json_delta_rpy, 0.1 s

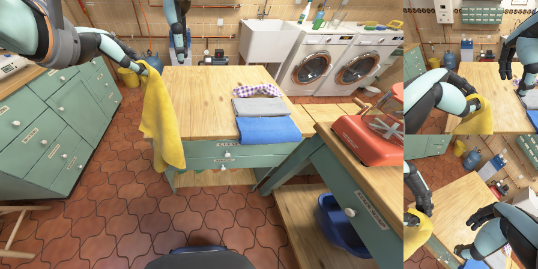R 522 23 1138, -17 -1 -99, 98 7 -17, 39, tips 13 14 104, 18 65 105, 3 66 105. L 495 95 1118, 24 -66 -71, -94 -34 0, 0, tips 13 -32 104, 18 -46 104, 3 -43 105. Base. Head -3 34. Camera 221 -3 1243, 64 -4 -77, -5 -100 1

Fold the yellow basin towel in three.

{"right": {"position": {"x": 1.0, "y": -3.4, "z": 11.0}, "rotation": {"roll": 2.0, "pitch": -0.6, "yaw": 0.0}, "grip": 0.53}, "left": {"position": {"x": 0.1, "y": 1.2, "z": -1.0}}}
